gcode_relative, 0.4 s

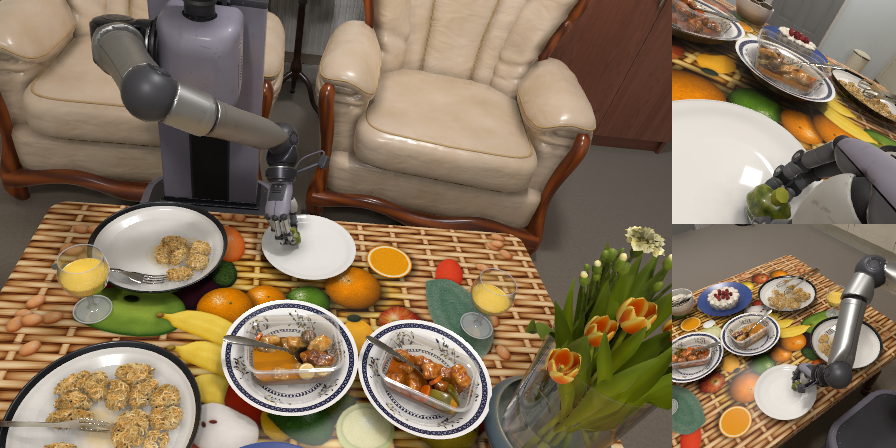R 313 216 480, 12 32 -94, 94 -34 0, 17, tips 12 22 104, 20 52 105, 5 52 105, -9 36 47. Camera 1117 160 1202, -76 14 -64, 6 99 14

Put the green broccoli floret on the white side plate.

G91 G1 X0.0 Y0.0 Z0.0 A0.0 B0.0 C0.0 S25.9
M100 (thumb) 0.3 -10.6 1.3
M100 (index) -0.2 8.8 1.1
M100 (middle) 0.1 7.4 0.8
